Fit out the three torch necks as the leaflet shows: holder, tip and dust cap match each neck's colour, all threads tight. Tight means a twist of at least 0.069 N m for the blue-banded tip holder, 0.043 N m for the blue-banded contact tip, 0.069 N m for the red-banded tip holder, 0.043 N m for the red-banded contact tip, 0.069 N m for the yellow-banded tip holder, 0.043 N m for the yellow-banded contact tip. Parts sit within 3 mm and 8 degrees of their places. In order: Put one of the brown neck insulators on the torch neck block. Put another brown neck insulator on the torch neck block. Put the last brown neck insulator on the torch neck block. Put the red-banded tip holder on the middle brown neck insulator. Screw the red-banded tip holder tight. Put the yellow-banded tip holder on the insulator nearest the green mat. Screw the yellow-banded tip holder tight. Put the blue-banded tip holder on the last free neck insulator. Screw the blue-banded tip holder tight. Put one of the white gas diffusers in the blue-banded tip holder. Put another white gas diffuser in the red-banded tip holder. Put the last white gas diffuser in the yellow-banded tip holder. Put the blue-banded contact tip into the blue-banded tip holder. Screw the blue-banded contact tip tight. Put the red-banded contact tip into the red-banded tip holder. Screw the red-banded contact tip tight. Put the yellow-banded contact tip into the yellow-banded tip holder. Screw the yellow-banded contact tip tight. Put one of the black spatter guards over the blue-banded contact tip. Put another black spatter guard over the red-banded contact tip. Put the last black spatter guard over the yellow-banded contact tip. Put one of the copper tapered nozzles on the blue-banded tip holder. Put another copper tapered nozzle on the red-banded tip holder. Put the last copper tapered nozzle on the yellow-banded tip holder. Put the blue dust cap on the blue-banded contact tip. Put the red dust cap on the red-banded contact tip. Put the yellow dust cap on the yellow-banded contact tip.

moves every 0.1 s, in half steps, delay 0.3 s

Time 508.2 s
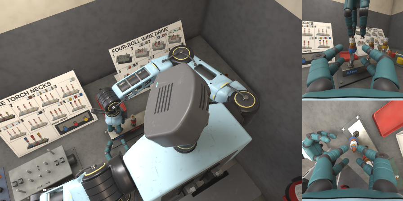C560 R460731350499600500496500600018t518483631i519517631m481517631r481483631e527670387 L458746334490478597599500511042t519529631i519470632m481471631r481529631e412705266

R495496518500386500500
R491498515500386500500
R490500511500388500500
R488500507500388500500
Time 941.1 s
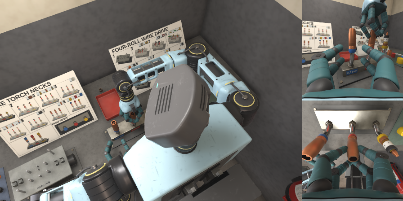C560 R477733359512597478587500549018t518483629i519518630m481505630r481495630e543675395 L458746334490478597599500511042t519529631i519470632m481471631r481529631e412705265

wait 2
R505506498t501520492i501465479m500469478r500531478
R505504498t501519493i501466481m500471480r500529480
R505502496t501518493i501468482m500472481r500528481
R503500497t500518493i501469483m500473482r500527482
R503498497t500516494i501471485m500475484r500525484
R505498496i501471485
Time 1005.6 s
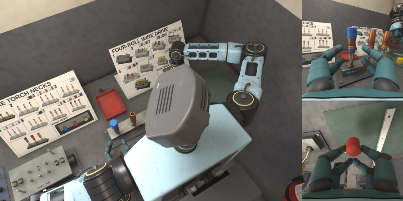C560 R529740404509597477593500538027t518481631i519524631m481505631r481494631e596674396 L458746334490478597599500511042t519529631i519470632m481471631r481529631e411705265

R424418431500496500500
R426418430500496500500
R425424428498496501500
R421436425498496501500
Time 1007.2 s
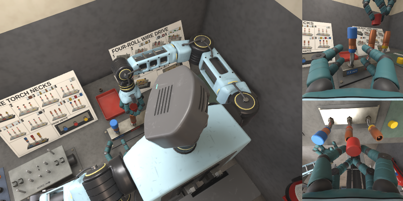C560 R477717358512597477589499546027t518481631i519524631m481505631r481494631e543666396 L458746334490478597599500511042t519529631i519470632m481471631r481529631e411705265

hold
hold
hold
hold
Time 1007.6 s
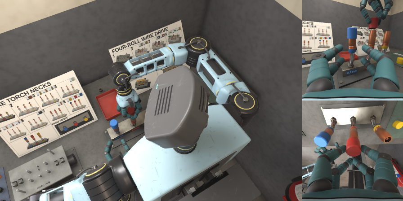C560 R476719357512597477589500546027t518481631i519524631m481505631r481494631e542668396 L458746334490478597599500511042t519529631i519470632m481471631r481529631e411705265

hold
hold
R506500499
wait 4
R503500501
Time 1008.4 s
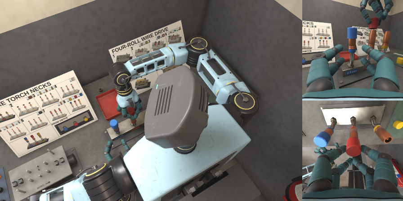C560 R477719357512597477589500546027t518481631i519524631m481505631r481494631e542668396 L458746334490478597599500511042t519529631i519470632m481471631r481529631e411705265

R503498503
R505500502
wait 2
R504502498
hold
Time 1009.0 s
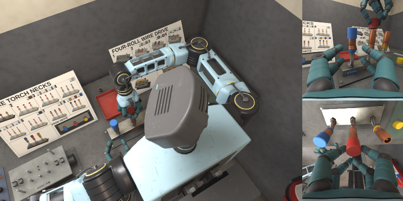C560 R477719358512597477589500546027t518481631i519524631m481505631r481494631e543668396 L458746334490478597599500511042t519529631i519470632m481471631r481529631e411705265

R502504499
R503504501
R504504500
R504504498t500510497i500482494
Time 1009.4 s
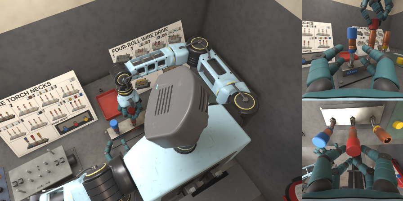C560 R477720358512597477589500546027t518481631i519524631m481505631r481494631e543668396 L458746334490478597599500511042t519529631i519470632m481471631r481529631e411705265

R504504498
R502504499
R502504499
R502504499
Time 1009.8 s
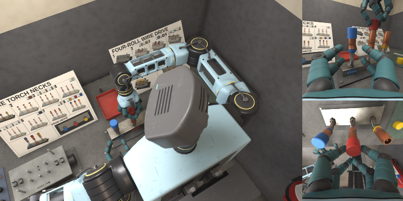C560 R477721358512597477589500546027t518481631i519524631m481505631r481494631e543668396 L458746334490478597599500511042t519529631i519470632m481471631r481529631e411705265

R502506499
R502506499
R504506500
R504506500
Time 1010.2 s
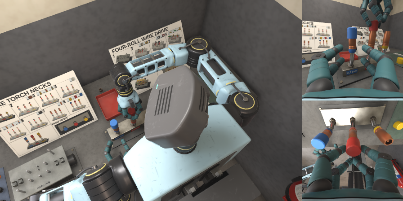C560 R477722358512597477589500546027t518481631i519524631m481505631r481494631e543669396 L458746334490478597599500511042t519529631i519470632m481471631r481529631e411705265

R504506500
R502506499
R502506499
R501506497
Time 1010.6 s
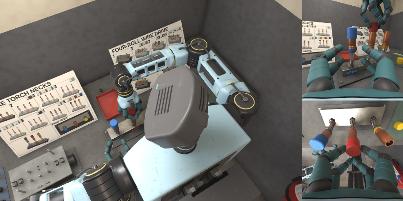C560 R477723358512597477589500546027t518481631i519524631m481505631r481494631e543669396 L458746334490478597599500511042t519529631i519470632m481471631r481529631e411705265

R504508498
R504508498
R504508500
R504506500
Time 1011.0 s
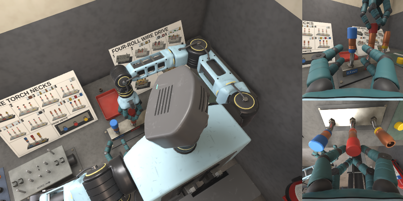C560 R477724358512597477589500546027t518481631i519524631m481505631r481494631e543670396 L458746334490478597599500511042t519529631i519470632m481471631r481529631e411705265

R504506498
R504506498
R504508498
R502506499
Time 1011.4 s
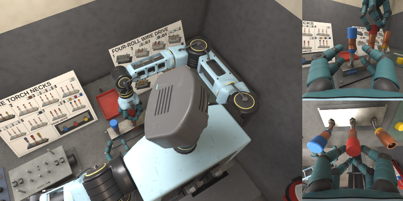C560 R477725358511597477589500546027t518481631i519524631m481505631r481494631e543670396 L458746334490478597599500511042t519529631i519470632m481471631r481529631e411705265

R503506501
R502506499
R502506499
R502506499
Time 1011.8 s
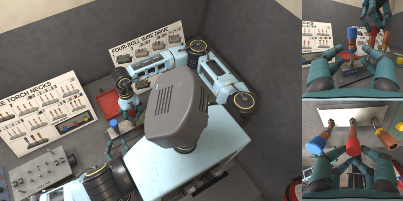C560 R477727358512597477589500546027t518481631i519524631m481505631r481494631e543671396 L458746334490478597599500511042t519529631i519470632m481471631r481529631e411705265

R502506499
R504506500
R504506500
R504506500
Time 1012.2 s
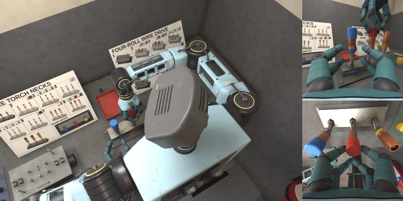C560 R477728358512597477589500546027t518481631i519524631m481505631r481494631e543671396 L458746334490478597599500511042t519529631i519470632m481471631r481529631e411705265

R503508501
hold
R502504499
R502500499
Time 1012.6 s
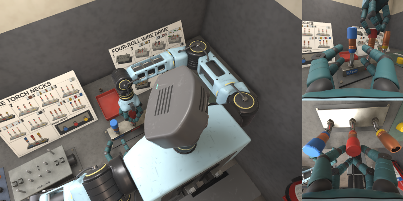C560 R477729358512597477589500546027t518481631i519524631m481505631r481494631e543672396 L458746334490478597599500511042t519529631i519470632m481471631r481529631e411705265

hold
hold
hold
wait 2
R504500500
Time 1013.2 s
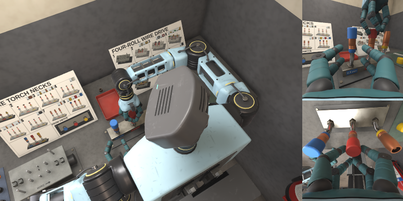C560 R477729358512597477589500546027t518481631i519524631m481505631r481494631e543672396 L458746334490478597599500511042t519529631i519470632m481471631r481529631e411705265

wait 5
R504502498t500515495i500476490m500477486r500524486
R504504498t500516494i500474489m500475485r500525485
Rm500475484r500525484
R502504499i500474489r500525484
R504504498
hold
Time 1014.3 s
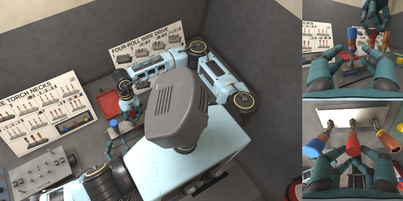C560 R477729358511597477589500546026t518481631i519523630m481505631r481495631e543672396 L458746334490478597599500511042t519529631i519470632m481471631r481529631e411705265

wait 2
R504502498
R504500498
R504498498
Rt500512496i500480493m500480489r500520489
R504498498t500504499i500493498m500493497r500507497
Rt500499500i500501500m500501500r500499500
Rt500497500i500503500m500503500r500497500
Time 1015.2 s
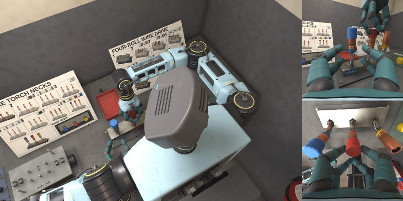C560 R477729358511597477589500546026t518481631i519523630m481505631r481495631e543672396 L458746334490478597599500511042t519529631i519470632m481471631r481529631e411705265

Rt500495500i500505500m500505500r500495500
Rt500485500i500516500m500524500r500476500
Rt500487500i500513500m500523500r500477500
Rt500495500i500507500
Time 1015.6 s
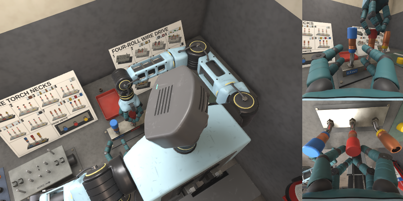C560 R477729358512597477589500546031t518478631i519526631m481508632r481492632e543672396 L458746334490478597599500511042t519529631i519470632m481471631r481529631e411705265

Ri500498500
Ri500494500r500497499
hold
hold
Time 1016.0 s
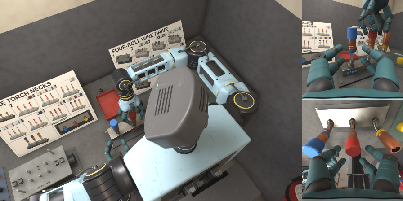C560 R477729358512597477589500546054t518467631i519537631m481529632r481471632e543672396 L458746334490478597599500511042t519529631i519470632m481471631r481529631e411705265

R502492499
R502482499
R502466499
R507452501
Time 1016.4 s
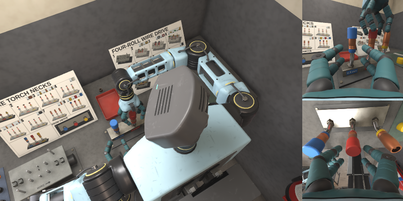C560 R477729358512597477589500546047t518468631i519532631m481531632r481469631e543672396 L458746334490478597599500511042t519529631i519470632m481471631r481529631e411705265

R527444512
R552446523
R580460537
R602478547
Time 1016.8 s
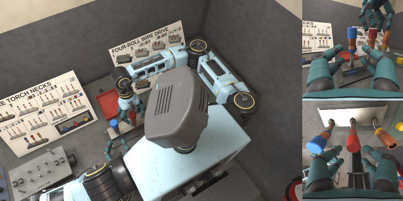C560 R477723358511597477589500546047t518468631i519532631m481531632r481469631e544669397 L458746334490478597599500511042t519529631i519470632m481471631r481529631e411705265

R613490553
R620496554
R621502556
R621512556
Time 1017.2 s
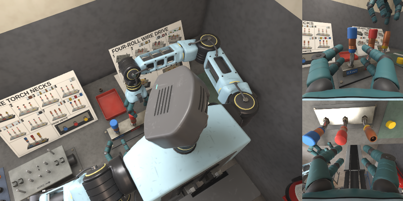C560 R489717364511597478589501546047t518468631i519532631m481531632r481469631e559667401 L458746334490478597599500511042t519529631i519470632m481471631r481529631e411705265

R610536552
R599564546
R588588540
R579600535
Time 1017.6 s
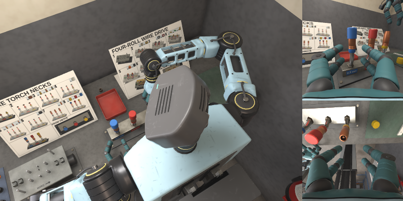C560 R508718373510597477589501545047t518469631i519532631m481531632r481469631e579668401 L458746334490478597599500511042t519529631i519470632m481471631r481529631e411705265

R575606531
R568608525e555524476
R556608519
R541606515
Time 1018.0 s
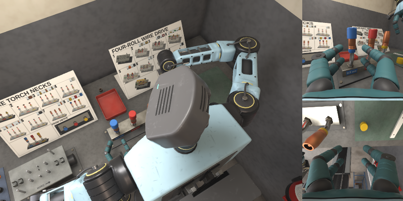C560 R522732380511597477589501545047t518468631i519532631m481531632r481469631e593673397 L458746334490478597599500511042t519529631i519470632m481471631r481529631e411705265

R523596507
R512582501
R504562498
R502542499
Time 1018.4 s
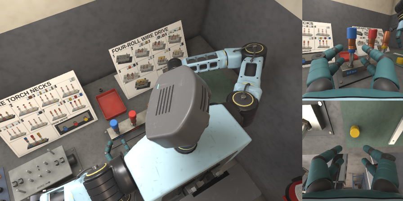C560 R531749383512597477589500546047t518469631i519532631m481531632r481469631e598678394 L458746334490478597599500511042t519529631i519470632m481471631r481529631e411705265

R502524499
hold
hold
hold
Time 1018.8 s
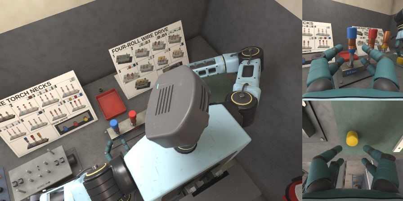C560 R531760383512597477589500546047t518469631i519532631m481531632r481469631e597681394 L458746334490478597599500511042t519529631i519470632m481471631r481529631e411705265

hold
hold
hold
R498498496
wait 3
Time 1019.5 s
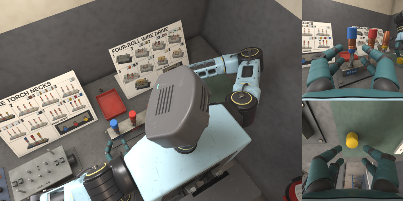C560 R531760383512597477589500546047t518469631i519532631m481531632r481469631e597681394 L458746334490478597599500511042t519529631i519470632m481471631r481529631e411705265

hold
R501502497
R499506498
R498510496
R498514496
R500514496
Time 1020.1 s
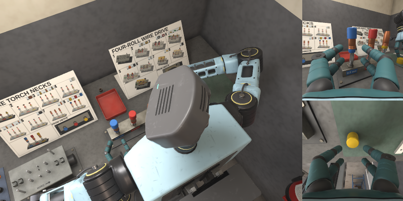C560 R531760383511597477589500546047t518469631i519532631m481531632r481469631e597681394 L458746334490478597599500511042t519529631i519470632m481471631r481529631e411705265

R501516497
R501514497
R502516499
R502514499
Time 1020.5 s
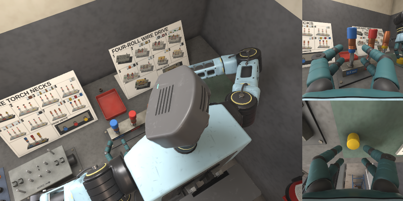C560 R531762383512597477589500546047t518469631i519532631m481531632r481469631e596682394 L458746334490478597599500511042t519529631i519470632m481471631r481529631e411705265

R502516499
R501514497
R501512497
R501510497
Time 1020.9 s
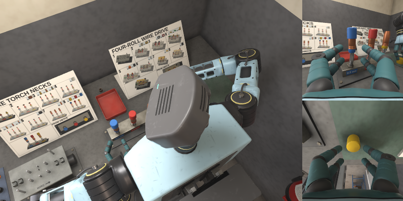C560 R531765383512597477589500546047t518469631i519532631m481531632r481469631e595683394 L458746334490478597599500511042t519529631i519470632m481471631r481529631e411705265

R504508498
R504506498
hold
hold
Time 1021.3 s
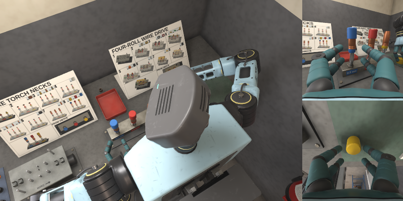C560 R531767383512597477589500546047t518469631i519532631m481531632r481469631e595684394 L458746334490478597599500511042t519529631i519470632m481471631r481529631e411705265

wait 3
R500500500
R501500502
hold
hold
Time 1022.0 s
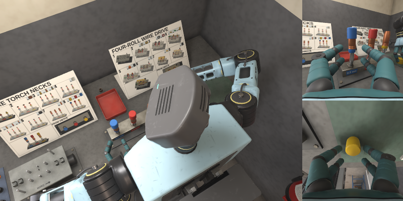C560 R531768383512597477589500546047t518469631i519532631m481531632r481469631e595684394 L458746334490478597599500511042t519529631i519470632m481471631r481529631e411705265

hold
Rt500505500i500495500m500494499r500505500
hold
Rt500505500r500505500
Rt500505500i500495500m500495500r500505500
Rt500505500i500495500m500496500r500505500
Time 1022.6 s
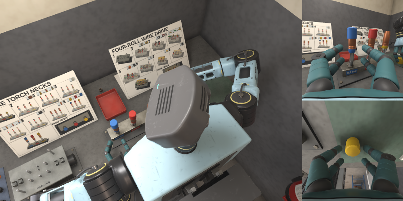C560 R531768383511597477589500546043t518471631i519530631m481529631r481471631e595684394 L458746334490478597599500511042t519529631i519470632m481471631r481529631e411705265

Rt500505500m500496500r500505500
Rt500505500i500495500m500496500r500505500
Rt501500500i500501500m500496500r500505500
Rm500496500r500505500
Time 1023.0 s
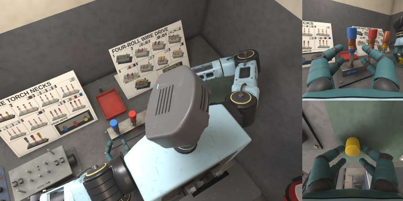C560 R531768383512597477589500546032t518477631i519525631m481523631r481477631e595684394 L458746334490478597599500511042t519529631i519470632m481471631r481529631e411705265

Rm500496500r500505500
Ri500499500m500496500r500505500
Ri500499500m500496500r500505500
Rm500496500r500505500
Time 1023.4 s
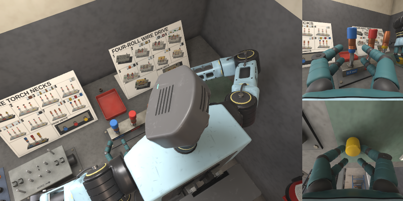C560 R531768383512597477589500546032t519477632i519526631m481519631r481482631e595684394 L458746334490478597599500511042t519529631i519470632m481471631r481529631e411705265

Rm500496500r500505500
Rm500496500r500505500
Rm500501500r500505500
Rr500505500
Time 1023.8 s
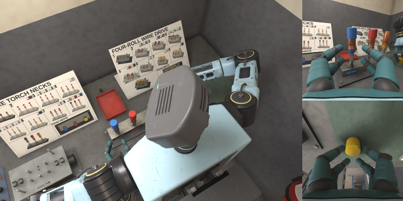C560 R531768383511597477589500546032t519477631i519525631m481515631r481488631e595684394 L458746334490478597599500511042t519529631i519470632m481471631r481529631e411705265

Rr500505500
Rt499505498i500493498m500493498r500505497
Rt499509497i500487496m500487495r500509494
Rt500512496i500482494m500483493r500512492
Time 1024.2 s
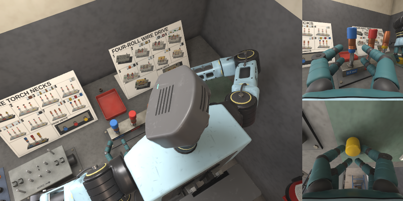C560 R531768383511597477589500546032t519477631i519525631m481514631r481493631e595684394 L458746334490478597599500511042t519529631i519470632m481471631r481529631e411705265

Ri500483495r500510494
Rm500488495
R499494498
R499486498t500508498i500487496m500491496r500507496
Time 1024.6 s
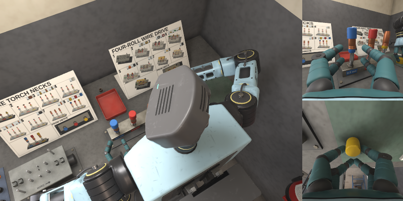C560 R531768383512597477589500546028t519479630i519523630m481509629r481497628e595684394 L458746334490478597599500511042t519529631i519470632m481471631r481529631e411705265

R499470498t500505499i500492498m500496498r500503499
R499452498t500504499i500493498m500497499r500501499
R499430498
R499412498m500496499r500503499
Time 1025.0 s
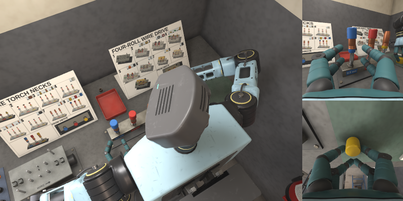C560 R531767383512597477589500546028t519479630i519523631m481508629r481497628e595684394 L458746334490478597599500511042t519529631i519470632m481471631r481529631e411705265

R499394498t500506499i500490498m500494498r500505498e514456502
R498380496t500507498i500488497m500493497r500507497
R501368497t500508498i500487497m500492496r500508496
R500364496t500509497i500485495m500490495r500510495
